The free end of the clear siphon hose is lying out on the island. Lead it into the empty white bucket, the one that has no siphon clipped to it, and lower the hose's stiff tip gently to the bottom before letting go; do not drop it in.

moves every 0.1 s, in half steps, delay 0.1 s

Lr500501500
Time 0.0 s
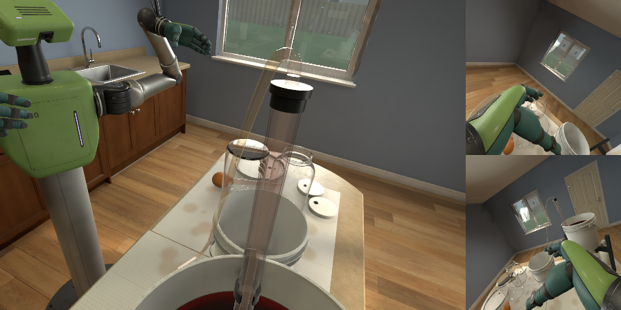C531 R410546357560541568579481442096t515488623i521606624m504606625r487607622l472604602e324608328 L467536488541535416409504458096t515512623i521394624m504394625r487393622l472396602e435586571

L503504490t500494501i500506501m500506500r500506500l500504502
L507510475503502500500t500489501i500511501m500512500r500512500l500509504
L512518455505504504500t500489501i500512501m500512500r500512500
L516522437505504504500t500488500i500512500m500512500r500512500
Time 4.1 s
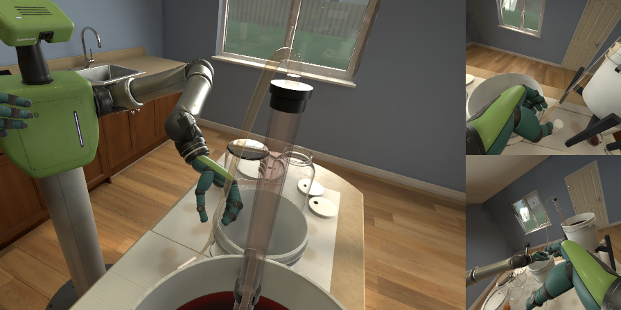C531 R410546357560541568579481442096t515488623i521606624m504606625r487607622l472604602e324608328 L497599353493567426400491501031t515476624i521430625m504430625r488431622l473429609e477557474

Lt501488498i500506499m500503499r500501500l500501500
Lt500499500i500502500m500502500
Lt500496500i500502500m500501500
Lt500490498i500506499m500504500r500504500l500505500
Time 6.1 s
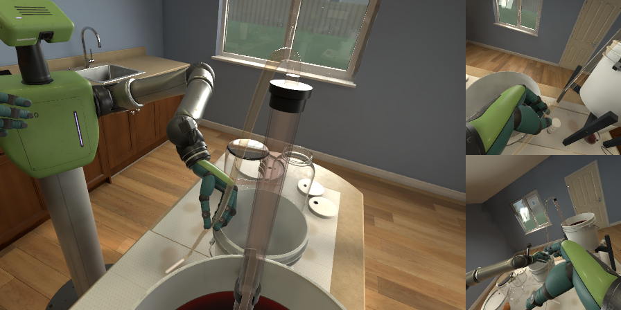C531 R410546357560541568579481442096t515488623i521606624m504606625r487607622l472604602e324608328 L497599352492566425400491502004t515465625i520447626m504446627r487451622l472452610e477558474

hold
L500502500498500501500
L500500500
L498488504494500499500
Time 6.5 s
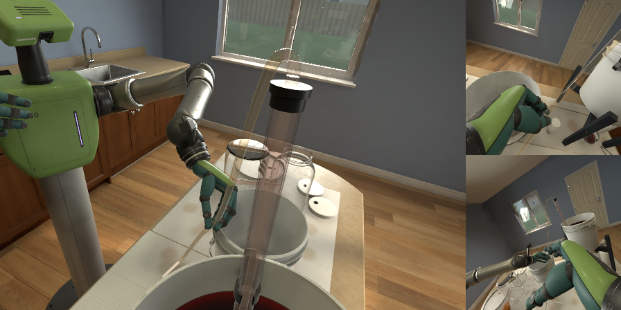C531 R410546357560541568579481442096t515488623i521606624m504606625r487607622l472604602e324608328 L496599352492565425400490502003t515464626i520446626m504446627r487451622l472452610e477558474

L493472507488500497500
L489448515482500496500
L486424522482502496500
L488406528485502496500
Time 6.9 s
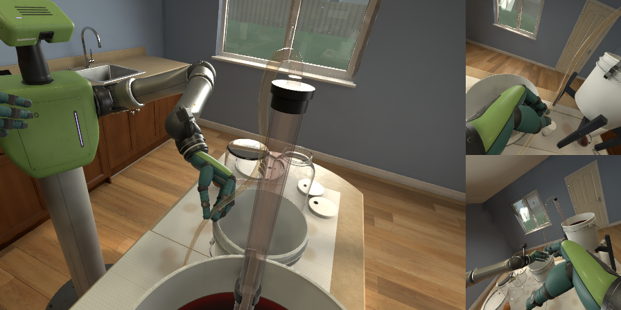C531 R410546356560541569579481442096t515488623i521606624m504606625r487607622l472604602e324608328 L495592354494558419400493503003t515464626i520446626m504447627r487452622l472452610e478558478

L489400530490500497500
L492398533493500497500e490472537
L490396534494500499500e490474537
L492398533494500499500
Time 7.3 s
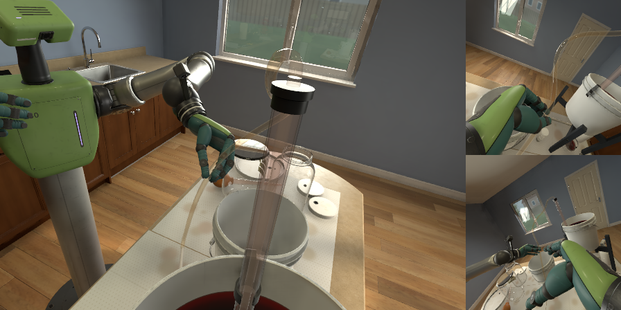C531 R410546357560541568579481442096t515488623i521606624m504606625r487607622l472604602e324608328 L492568362495552415400495503003t515464626i520446626m504447627r487452622l472452610e475550489

L491398531494500499500
L492396533494500499500
L493398532494502499500
L499398530493502497500e488480518
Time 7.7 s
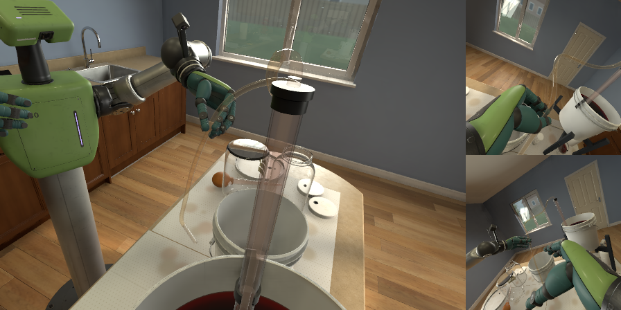C531 R410546357560541568579481442096t515488623i521606624m504606625r487607622l472604602e324608328 L491546369495548412400496504003t515464626i520446626m504447627r487452622l472452610e472544495

L510402527493500497500e490484510
L533412518493500497500e493488500
L553424509493500497500
L573452495494500499500
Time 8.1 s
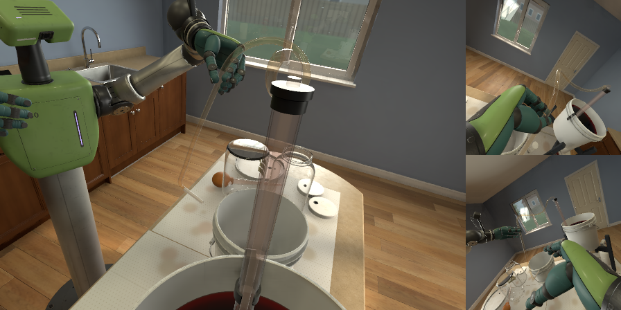C531 R410546357560541568579481442096t515488623i521606624m504606625r487607622l472604602e324608328 L497526373495543410400498504003t515464626i520446626m504447627r487452622l472452610e470542496

L584472484493500497500
L590490477493500497500
L587498477495500496500
L578502478496500498500
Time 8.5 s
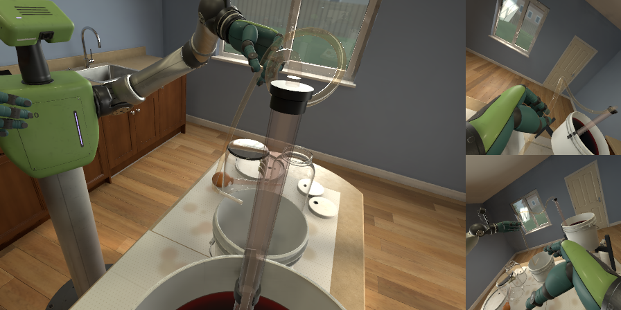C531 R410546357560541568579481442096t515488623i521606624m504606625r487607622l472604602e324608328 L515522369495539408400499505003t515464626i520446626m504447627r487452622l472452610e471544488

L569504480496498498500
L553504484496498498500
L533502488
L515500494
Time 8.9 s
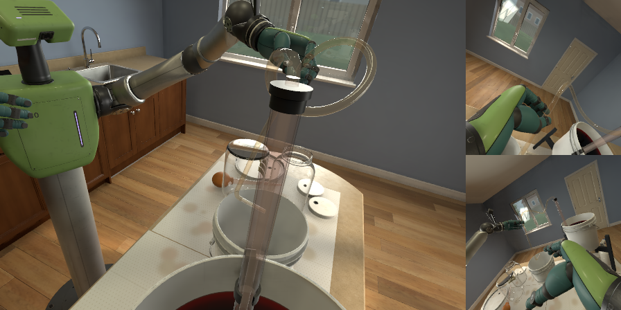C531 R410546357560541568579481442096t515488623i521606624m504606625r487607622l472604602e324608328 L527523366495537407400500505003t515464626i520446627m504447627r487452622l472452610e472546481

Li499523490
hold
L500498500
hold
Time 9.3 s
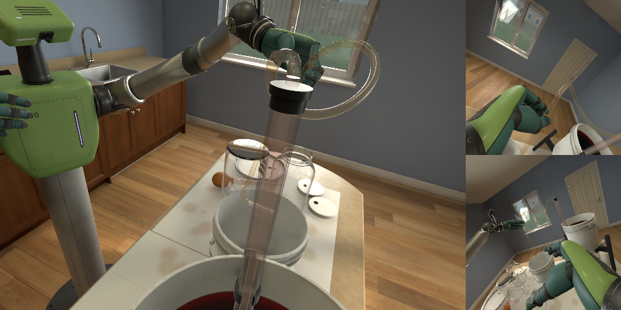C531 R410546357560541568579481442096t515488623i521606624m504606625r487607622l472604602e324608328 L528523366496537407400500504003t515464626i520446627m504447627r487452622l472452610e472546480

hold
L499500498
hold
hold
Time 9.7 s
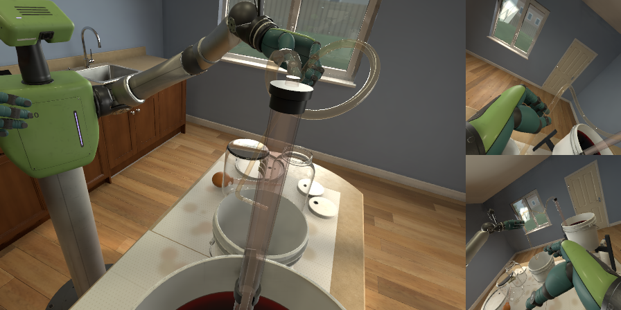C531 R410546357560541568579481442096t515488623i521606624m504606625r487607622l472604602e324608328 L528523366496537407400500504003t515464626i520446627m504447627r487452622l472452610e472546480

hold
hold
hold
hold
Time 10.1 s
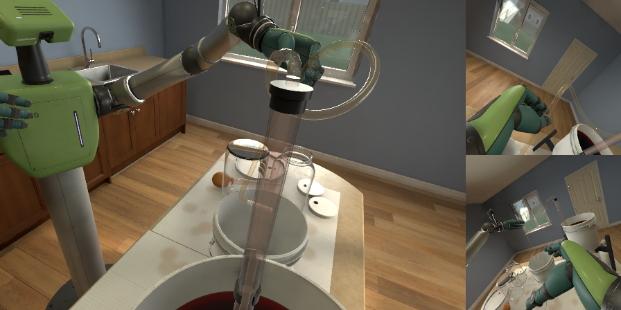C531 R410546357560541568579481442096t515488623i521606624m504606625r487607622l472604602e324608328 L528523366496537407400500504003t515464626i520446627m504447627r487452622l472452610e472546480

hold
hold
hold
hold
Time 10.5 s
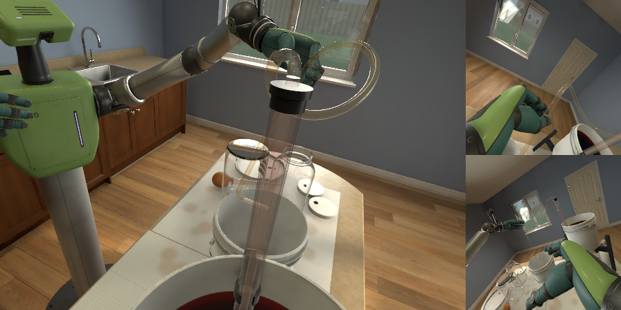C531 R410546357560541568579481442096t515488623i521606624m504606625r487607622l472604602e324608328 L528523366496537407400500504003t515464626i520446627m504447627r487452622l472452610e472546480

hold
hold
hold
hold
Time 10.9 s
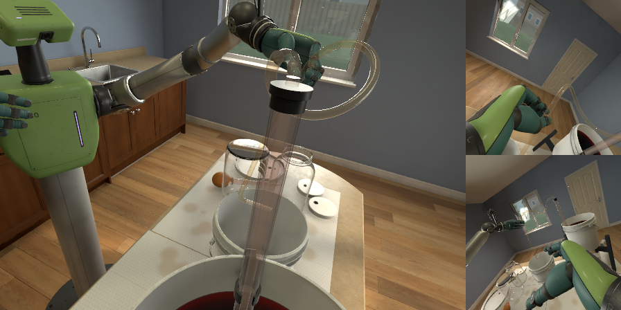C531 R410546357560541568579481442096t515488623i521606624m504606625r487607622l472604602e324608328 L528523366496537407400500504003t515464626i520446627m504447627r487452622l472452610e472546480

hold
hold
hold
L502514499
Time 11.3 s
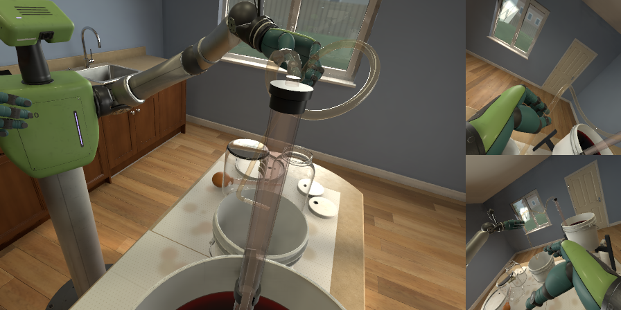C531 R410546357560541568579481442096t515488623i521606624m504606625r487607622l472604602e324608328 L528523366496537407400500504003t515464626i520446627m504447627r487452622l472452610e472546480

L503532498e513520511
L508554497
L508570494
L503584493502502496500
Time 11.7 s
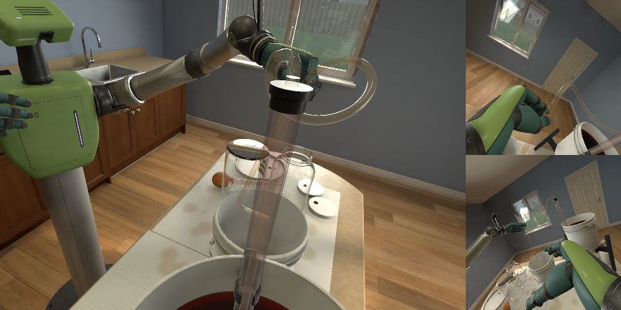C531 R410546357560541568579481442096t515488623i521606624m504606625r487607622l472604602e324608328 L529532365496537407400500504003t515464626i520446627m504447627r487452622l472452610e474549482

L494590492503504493500
L480590490506504491500e507510524
L469586488509504486500e502502520
L459580488513504483500
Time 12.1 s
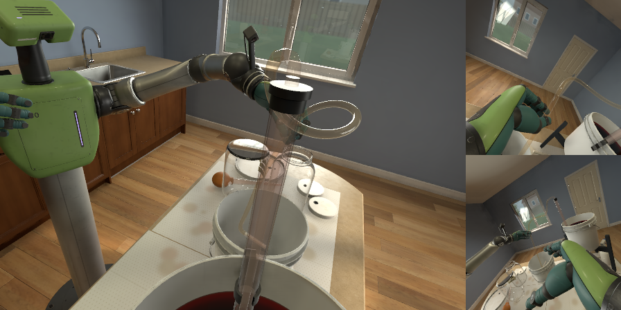C531 R410546357560541568579481442096t515488623i521606624m504606625r487607622l472604602e324608328 L526553363497541409400507507003t515464626i520446627m504447627r487452622l472452610e477554489

L457580489513506483500
L452580488513506481500
L452578488513506481500e503504500
L453576487512506482500e501504494
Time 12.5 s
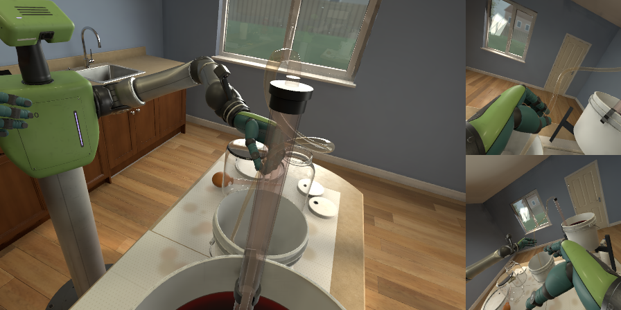C531 R410546357560541568579481442096t515488623i521606624m504606625r487607622l472604602e324608328 L516571361500550413402519511003t515464626i520446627m504447627r488453622l472452610e478556490

L455574488512506482500t504461482
L463566490509504486500
L470556492507504490500m501511494
L478544494
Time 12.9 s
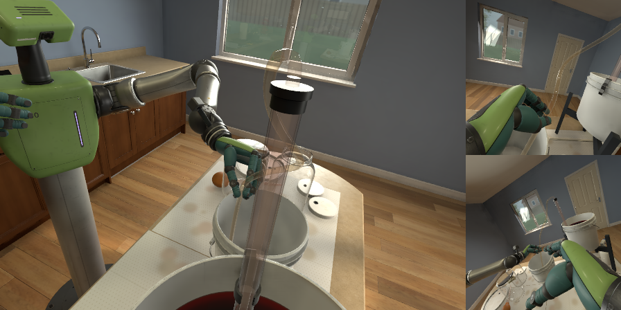C531 R410546357560541568579481442096t515488623i521606624m504606625r487607622l472604602e324608328 L508586359503556417405528516003t515464626i520445627m503447627r488453622l472452610e480560488

L488530497
L492524499502500499500
L492522499e500500493
L492522499e497496492
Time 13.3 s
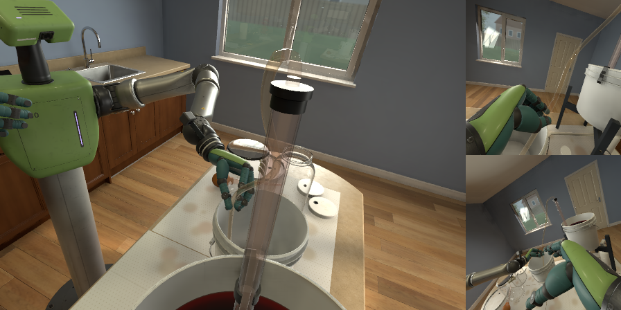C531 R410546357560541568579481442096t515488623i521606624m504606625r487607622l472604602e324608328 L506591359503557418406529516003t515464626i520445627m503447627r488453622l472452610e480562488

L493518497e498496494
Le499498496
L499504498
hold
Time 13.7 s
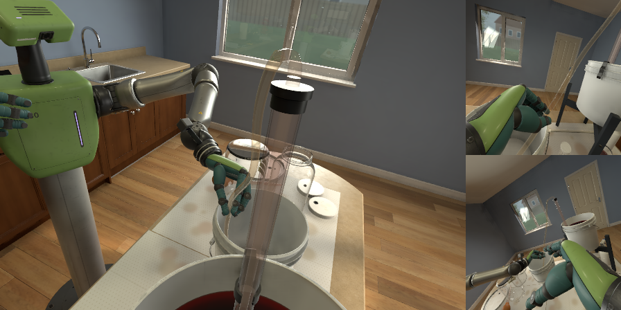C531 R410546357560541568579481442096t515488623i521606624m504606625r487607622l472604602e324608328 L505595359503557418406529516003t515464626i520445627m503447627r488453622l472452610e480561486

hold
hold
Lr501504498
hold
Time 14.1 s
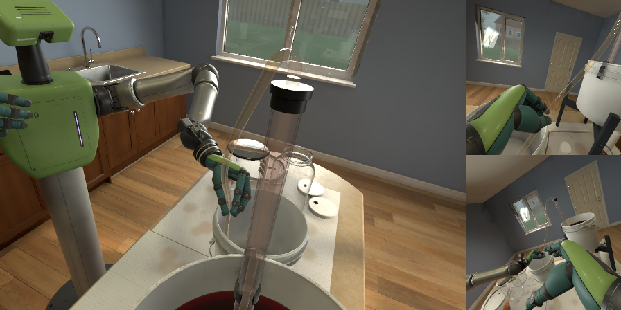C531 R410546357560541568579481442096t515488623i521606624m504606625r487607622l472604602e324608328 L505595359503557418406529517003t515464626i520446627m503447627r488453622l472452610e480561486

hold
hold
L502508496
L504514492
L506516491
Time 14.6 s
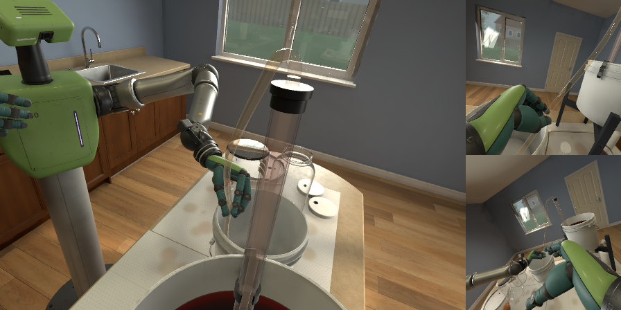C531 R410546357560541568579481442096t515488623i521606624m504606625r487607622l472604602e324608328 L505596358503557418406529516003t515464626i520445627m503447627r488453622l472452610e480562485

L505514494
hold
L502504499
hold
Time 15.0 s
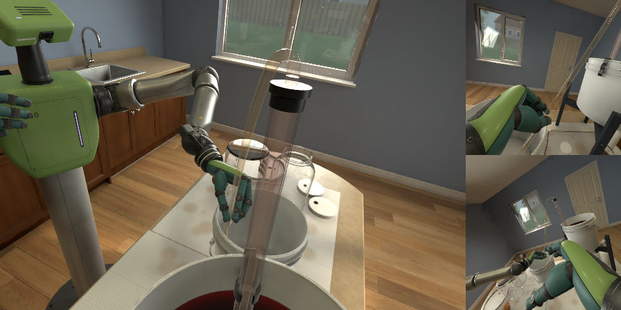C531 R410546357560541568579481442096t515488623i521606624m504606625r487607622l472604602e324608328 L506597357503557418406529517003t515464626i520445627m503447627r488453621l472452610e480563484

hold
L501504502t504462482i499523490r501503498l500499500
Lt502473489i500514495m501504496r500496500l500495500
Lt500496496i501496498m501491498r499487501l498481501
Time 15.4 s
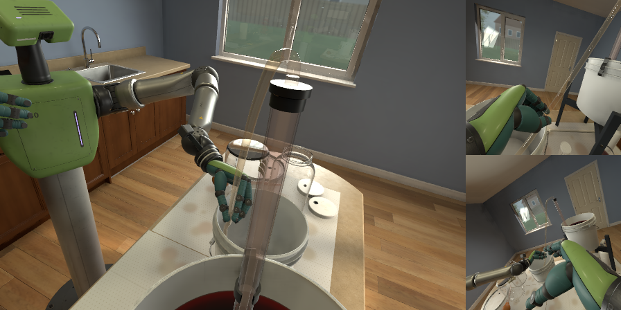C531 R410546357560541568579481442096t515488623i521606624m504606625r487607622l472604602e324608328 L506597357503557418406529517003t516464626i521445627m503446627r488452621l472450610e480563484

Lt499513499i500486500m501483499r499479501l500475500
Lt499516499i499482498m501485499r500482501l501481500
Lt499517500i499484499m500488500r501489499
Lt500507500i500493499r501492499l501497499
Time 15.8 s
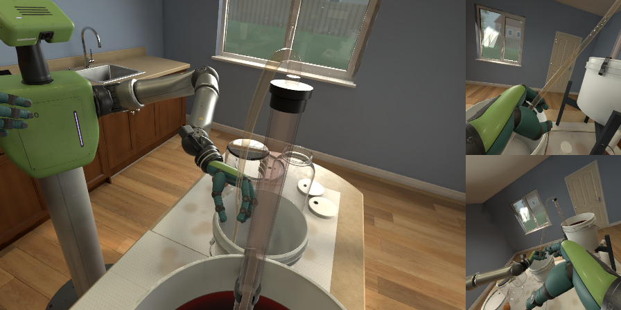C531 R410546357560541568579481442096t515488623i521606624m504606625r487607622l472604602e324608328 L506598357503557418406529516033t515478624i521429625m504430625r487432622l472427610e480563484

hold
L500498503t500501500m500498500r500495500l500497499
L498492511t500506500i500494500m500493500r500493500l500492500
L495484523t500512500i500488500m500488500r500488500l500487500
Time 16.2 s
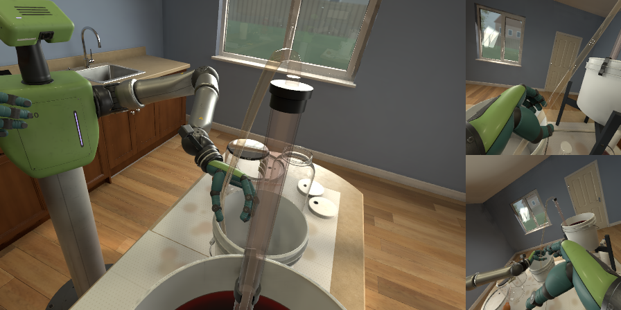C531 R410546356560541568579481442096t515488623i521606624m504606625r487607622l472604602e324608328 L506597358503557418406529516040t515481624i521426625m504425625r488425621l472423609e480563485

L492476537t500513500i500487500m500487500r500487500l500488500
L492468547
L492454550
L493442552l500499500
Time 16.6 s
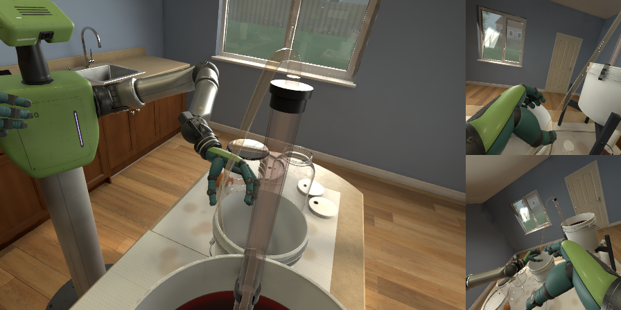C531 R410546357560541569579481442096t515488623i521606624m504606625r487607622l472604602e324608328 L504590367503557418406529516065t515493624i521413625m504413625r488413621l472411609e479560496

L495432548
L496426542
L496432535
L498446528
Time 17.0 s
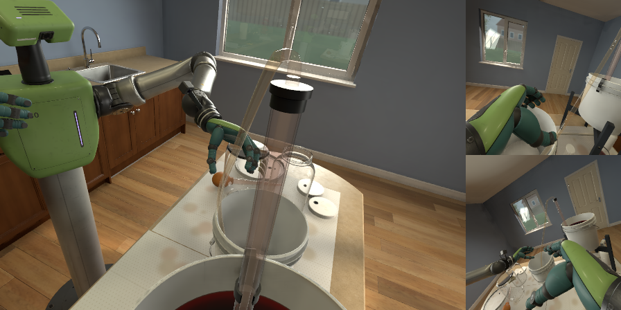C531 R410546357560541569579481442096t515488623i521606624m504606625r487607622l472604602e324608328 L503575377503557418406529516066t515494624i521413625m504413625r488412621l472410609e476554506

L500462520
L499474513
L499486506
hold
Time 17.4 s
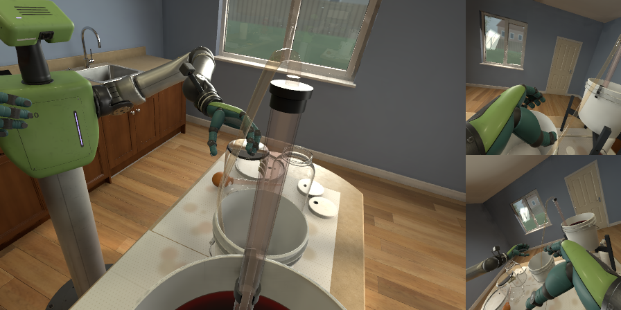C531 R410546357560541568579481442096t515488623i521606624m504606625r487607622l472604602e324608328 L503569380503557418406529517066t515494624i521413625m504413625r488412621l472410609e474551509

hold
hold
hold
hold
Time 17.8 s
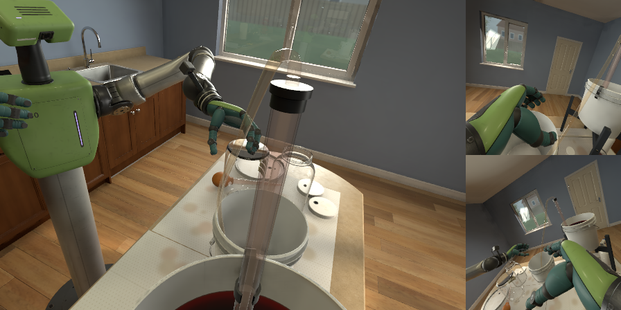C531 R410546357560541568579481442096t515488623i521606624m504606625r487607622l472604602e324608328 L503569380503557418406529517066t515494624i521413625m504413625r488412621l472410609e474551509

hold
hold
hold
